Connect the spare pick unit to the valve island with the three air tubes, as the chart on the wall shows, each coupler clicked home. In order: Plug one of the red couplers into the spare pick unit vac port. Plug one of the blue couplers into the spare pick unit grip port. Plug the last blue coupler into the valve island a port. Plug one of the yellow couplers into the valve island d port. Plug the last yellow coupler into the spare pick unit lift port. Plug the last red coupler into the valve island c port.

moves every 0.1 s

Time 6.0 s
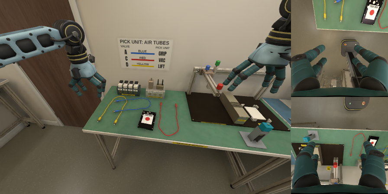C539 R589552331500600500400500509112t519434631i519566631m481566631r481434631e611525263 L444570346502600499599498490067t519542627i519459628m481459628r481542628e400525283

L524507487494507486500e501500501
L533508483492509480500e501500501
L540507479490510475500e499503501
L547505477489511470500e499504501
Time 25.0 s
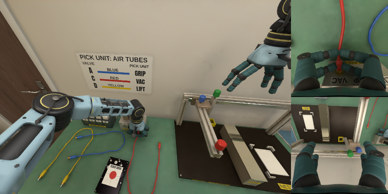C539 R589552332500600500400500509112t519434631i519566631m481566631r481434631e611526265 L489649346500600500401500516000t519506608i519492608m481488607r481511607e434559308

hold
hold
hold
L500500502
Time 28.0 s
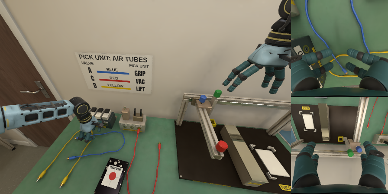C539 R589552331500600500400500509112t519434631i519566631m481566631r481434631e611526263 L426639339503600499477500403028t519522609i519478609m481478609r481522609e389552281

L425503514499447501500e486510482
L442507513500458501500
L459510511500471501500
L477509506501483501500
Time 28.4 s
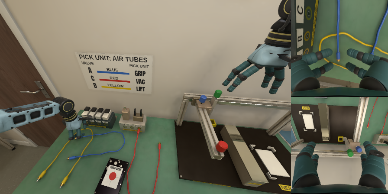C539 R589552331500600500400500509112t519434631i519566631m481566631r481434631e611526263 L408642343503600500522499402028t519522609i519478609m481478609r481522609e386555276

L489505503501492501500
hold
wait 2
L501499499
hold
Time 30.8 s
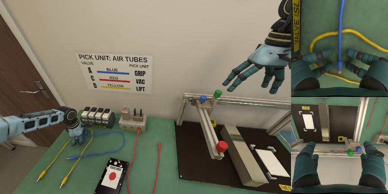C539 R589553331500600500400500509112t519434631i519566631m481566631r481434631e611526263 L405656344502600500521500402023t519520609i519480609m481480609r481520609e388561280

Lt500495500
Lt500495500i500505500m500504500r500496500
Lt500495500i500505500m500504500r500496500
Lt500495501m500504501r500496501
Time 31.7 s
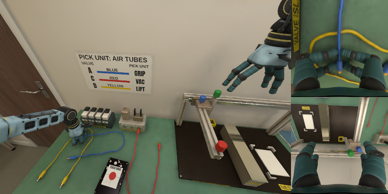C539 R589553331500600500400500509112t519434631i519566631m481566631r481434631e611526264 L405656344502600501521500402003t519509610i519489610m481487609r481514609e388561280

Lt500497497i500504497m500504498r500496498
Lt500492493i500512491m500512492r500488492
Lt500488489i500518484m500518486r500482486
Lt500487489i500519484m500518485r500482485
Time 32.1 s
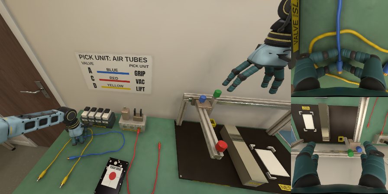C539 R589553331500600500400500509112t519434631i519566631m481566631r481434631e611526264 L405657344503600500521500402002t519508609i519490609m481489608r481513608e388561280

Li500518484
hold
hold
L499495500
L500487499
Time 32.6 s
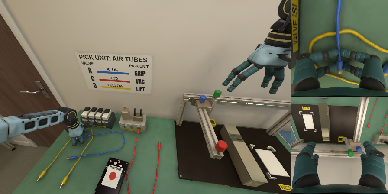C539 R589553331500600500400500509112t519434631i519566631m481566631r481434631e611526264 L405656343502600500521500402001t519508609i519490608m481489608r481512608e388561280

L505472496500504500500e493488492
L514460490501511500500e489483486
L528458482502523501500e487483484
L543463475504534501500e491488485
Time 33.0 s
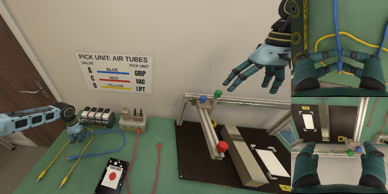C539 R589552331500600500400500509112t519434631i519566631m481566631r481434631e611526263 L409646341502600502511501401002t519508609i519490608m481489608r481512608e385556275

L556475472505544501500e495491491
L566486473505550501500
L572494478505554500500
L575498484505555499500
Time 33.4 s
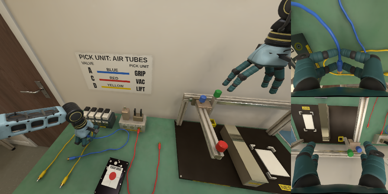C539 R589552331500600500400500509112t519434631i519566631m481566631r481434631e611526263 L429640334503600506459507409001t519508609i519490608m481489608r481512608e384554275

L577499491505556497500
L577499498505556496500e529498536
L576500506505556495500e536498540
L574500513505555494500e541500540
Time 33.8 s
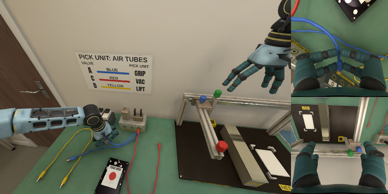C539 R589552331500600500400500509112t519434631i519566631m481566631r481434631e611526263 L454640332510599508414513451001t519508609i519490608m481489608r481512608e393554285

L569501519504551494500
L561504521503546494500
L546512517502535495500
L531521512501524496500
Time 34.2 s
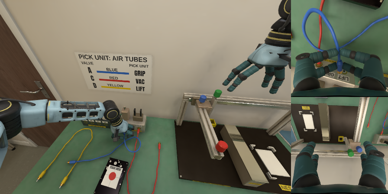C539 R589552331500600500400500509112t519434631i519566631m481566631r481434631e611525263 L474642339519598503402519502002t519508609i519490608m481489608r481512608e406556296

L516523507501513497500
L506521503
L501513501
hold
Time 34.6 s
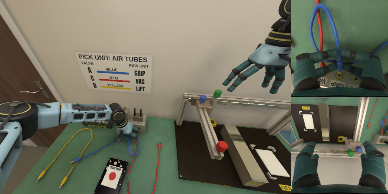C539 R589552331500600500400500509112t519434631i519566631m481566631r481434631e611525263 L478648340521598501403521513002t519508609i519490608m481489608r481512608e411561299

hold
hold
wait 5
L499499499
L498499499t500487489
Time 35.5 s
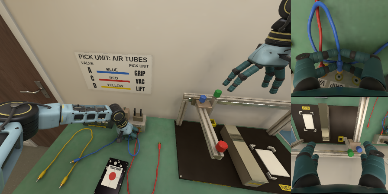C539 R589552331500600500400500509112t519434631i519566631m481566631r481434631e611525263 L478649341522598501403521513002t519508609i519490608m481489608r481512608e411561299

hold
hold
hold
hold
L500499501
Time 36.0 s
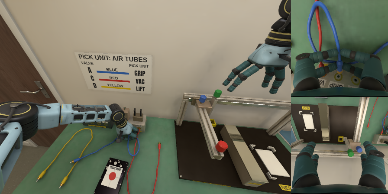C539 R589552331500600500400500509112t519434631i519566631m481566631r481434631e611525263 L478649341522598501403521513002t519508609i519490608m481489608r481512608e411561299

L501498502500500501500
L501498503
L501498504
L501499505
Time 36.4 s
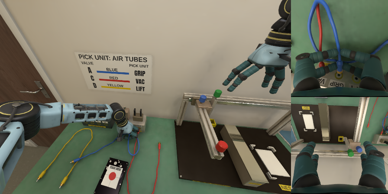C539 R589552331500600500400500509112t519434631i519566631m481566631r481434631e611525263 L478649342521598501403520513002t519508609i519490608m481489608r481512608e412561299

L501499505
L501499505
L500499505
L500499505
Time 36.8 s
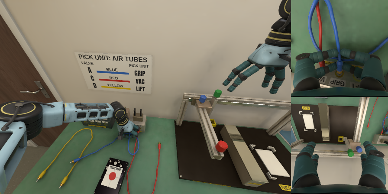C539 R589552331500600500400500509112t519434631i519566631m481566631r481434631e611525263 L479648344521598501403520514002t519508609i519490608m481489608r481512608e413561300

L500500506501500500500
L500500508
L500500509
L500499510
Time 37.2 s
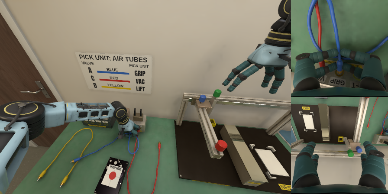C539 R589552332500600500400500509112t519434631i519566631m481566631r481434631e611526264 L479649346521598502403520514002t519508609i519490608m481489608r481512608e414562301

L500499511
L501499512e507500503
L500500510e507499503
L500499510
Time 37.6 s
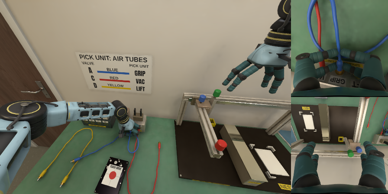C539 R589552332500600500400500509112t519434631i519566631m481566631r481434631e611526265 L479649348521598502403520514002t519508609i519490608m481489608r481512608e415562302

hold
L499500501
hold
hold
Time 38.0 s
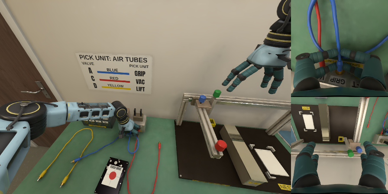C539 R589553332500600500400500509112t519434631i519566631m481566631r481434631e611526264 L479649347521598502403520514002t519508609i519490608m481489608r481512608e415562302

hold
hold
hold
L498499499499500499500
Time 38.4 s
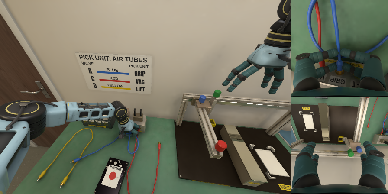C539 R589553332500600500400500509112t519434631i519566631m481566631r481434631e611526264 L479649347521598502403520514002t519508609i519490608m481489608r481512608e415562301

L498499497
L498499496
L498499496499500500500
hold
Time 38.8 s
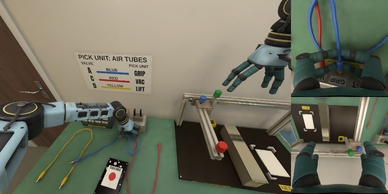C539 R589553331500600500400500509112t519434631i519566631m481566631r481434631e611526263 L479649345521598501403521514002t519508609i519490608m481489608r481512608e414562300

hold
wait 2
L498500498t500489490i500516487m500515488r500485488
Lt500498495i500505494m500505494r500494494
Lt500509499i500493500m500494500r500505500
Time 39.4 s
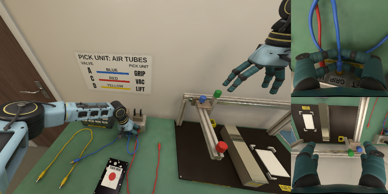C539 R589553331500600500400500509112t519434631i519566631m481566631r481434631e611526262 L479649345521598501403521514003t519510608i519490607m481488608r481513608e414562300

L499499498t500513500i500488501m500490501r500510501
L499494498t500514501i500486502m500489501r500511501
L499487499501499500500t500507501i500491501m500492501r500508501
L496479498501497500500i500496501m500497501r500503501
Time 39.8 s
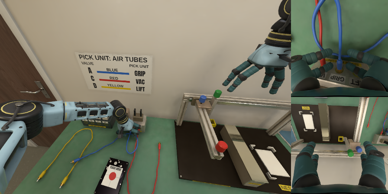C539 R589553331500600500400500509112t519434631i519566631m481566631r481434631e611526263 L479647345521598501403521513029t519523609i519478609m481477609r481523609e413561300

L492474495500492501500t500499500
L480477489499480502500r500499500
L467485482498466503500i500501500r500499500
Re498500502 L453493475497452504500e464486476
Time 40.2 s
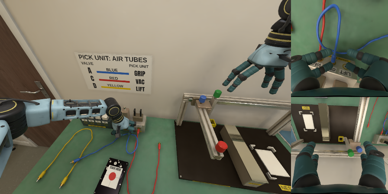C539 R589553331500600500400500509112t519434631i519566631m481566631r481434631e611526263 L471640342518598506402518489028t519522609i519478609m481478609r481522609e406556297

L443497469496442505500
L438499466495436505500
L436499464494434504500
L435500464493433503500
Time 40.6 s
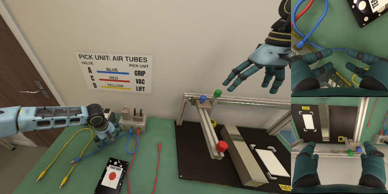C539 R589552331500600500400500509112t519434631i519566631m481566631r481434631e611525263 L452639331508599510433512427028t519522609i519478609m481478609r481522609e393553286

L435500464492433502500e465502453
L434500464492432501500e467504450
L435501464492433500500e470506446
L440502466493440499500
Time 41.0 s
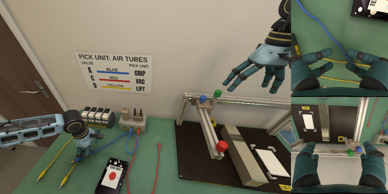C539 R589552331500600500400500509112t519434631i519566631m481566631r481434631e611525263 L431639320502600505502505400028t519522609i519478609m481478609r481522609e381555269

L448503470494449499500
L461507478496464499500
L475511485497477500500
L487510491
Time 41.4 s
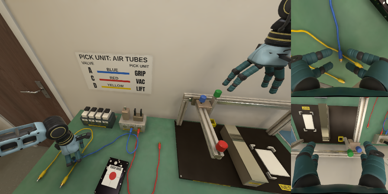C539 R589552331500600500400500509112t519434631i519566631m481566631r481434631e611525264 L419642314503600501541500409028t519522609i519478609m481478609r481522609e376557255

hold
hold
L499500499
hold
hold
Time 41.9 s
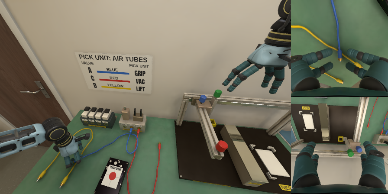C539 R589552331500600500400500509112t519434631i519566631m481566631r481434631e611525263 L417643313502600501543500410028t519522609i519478609m481478609r481522609e376558254

hold
hold
hold
L501499499
hold
hold
L501500499
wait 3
L502506500500497499500
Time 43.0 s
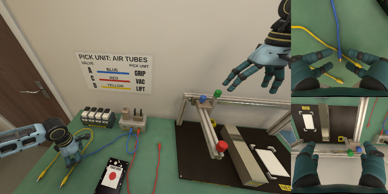C539 R589552331500600500400500509112t519434631i519566631m481566631r481434631e611525263 L418643313502600501542500409028t519522609i519478609m481478609r481522609e376558255

L503513500501495499500
L504520501501494500500
L503523500501495500500
L502520500
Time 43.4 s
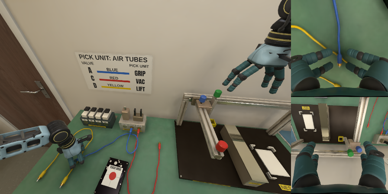C539 R589552331500600500400500509112t519434631i519566631m481566631r481434631e611525263 L419648314502600501548500412028t519522609i519478609m481478609r481522609e377558258

L501516499500498500500
L501509499
hold
hold
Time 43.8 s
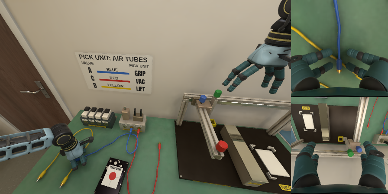C539 R589552331500600500400500509112t519434631i519566631m481566631r481434631e611525263 L419652313502600501549500413028t519522609i519478609m481478609r481522609e378559260

hold
L500500499
L500502499
L499503498
L498504498
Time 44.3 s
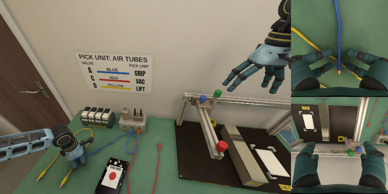C539 R589552331500600500400500509112t519434631i519566631m481566631r481434631e611525263 L419653313503600501549500413028t519522609i519478609m481478609r481522609e378559260

L497504498
L497504498
L498504498
L498503498e500503498
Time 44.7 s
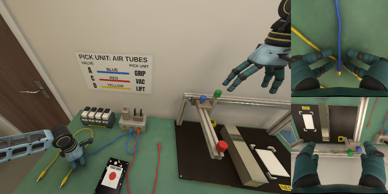C539 R589552331500600500400500509112t519434631i519566631m481566631r481434631e611525263 L418655313502600501549500413028t519522609i519478609m481478609r481522609e378559260

hold
hold
hold
hold
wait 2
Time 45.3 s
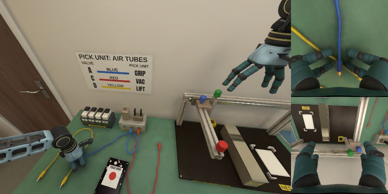C539 R589552331500600500400500509112t519434631i519566631m481566631r481434631e611525263 L418655313502600501549500413028t519522609i519478609m481478609r481522609e378560260

Lt500495500i500505500m500505500r500495500
hold
Lt500495500i500505500m500505500r500495500
Lt500495500i500505500m500505500r500495500
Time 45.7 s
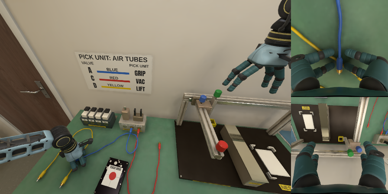C539 R589552331500600500400500509112t519434631i519566631m481566631r481434631e611525263 L418655313503600501549500413019t519517609i519482609m481482609r481518609e378560260

Lt500495500i500505500m500505500r500495500
Lt500495500i500505500m500505500r500495500
Lt500495500i500505500m500505500r500495500
Lt500495500i500505500m500500499r500501500
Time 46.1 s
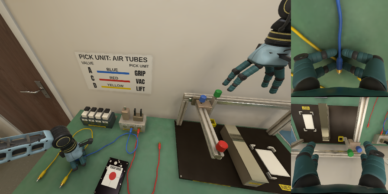C539 R589552331500600500400500509112t519434631i519566631m481566631r481434631e611525263 L418655313503600501549500413007t519511609i519488609m481486610r481513610e378560260

Lt500495500i500505500m500500499r500501500
Lt500495500i500505500
Lt500495499i500506499
Lt500497497i500505496m500505497r500495497
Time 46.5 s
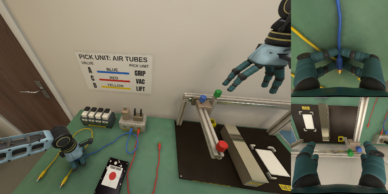C539 R589552331500600500400500509112t519434631i519566631m481566631r481434631e611525263 L418655313502600501549500413001t519508611i519491611m481486609r481515610e378560260

Lt500492493i500512490m500512492r500487492
Lt500488488i500518483m500518486r500482485
Lt500487488i500519482m500518485r500481484
hold
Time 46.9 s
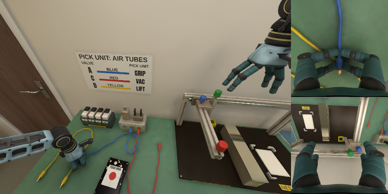C539 R589552331500600500400500509112t519434631i519566631m481566631r481434631e611525263 L418655313503600501549500413000t519507609i519492609m481488608r481512608e378560260

hold
hold
L501493499
L501484499500501500500
L500471502501505501500
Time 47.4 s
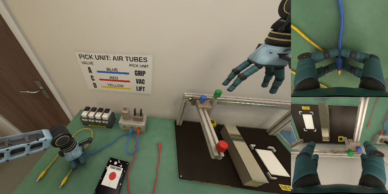C539 R589552331500600500400500509112t519434631i519566631m481566631r481434631e611525263 L418652313503600501549500413000t519507609i519492609m481488608r481512608e377559259

L498462505502512501500
L495462512503523501500
L493468519504534501500
L491479526506544501500
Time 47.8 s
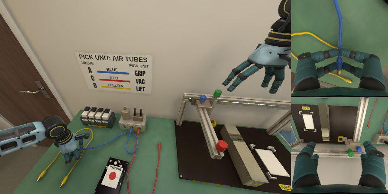C539 R589552331500600500400500509112t519434631i519566631m481566631r481434631e611525264 L416641318502600505523504403000t519507609i519492609m481488608r481512608e376558255

L489489530507550501500
L488496531508553500500
L488498531508555499500
L488499531508555497500
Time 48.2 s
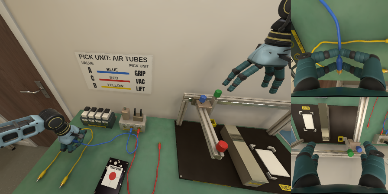C539 R589552331500600500400500509112t519434631i519566631m481566631r481434631e611525263 L412639328508599510465512407000t519507609i519492609m481488608r481512608e377558257

L488498532507556496500r500483485
L487499532507555495500
L488499533506556495500e511498530
L488499533505555494500i500517484
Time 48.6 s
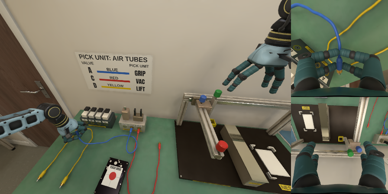C539 R589552331500600500400500509112t519434631i519566631m481566631r481434631e611525263 L409639339520598507418520446000t519507609i519493609m481488608r481512608e379558264

L488499534504555493500
L489500531503552493500
L491503528502547493500
L493511521502536495500
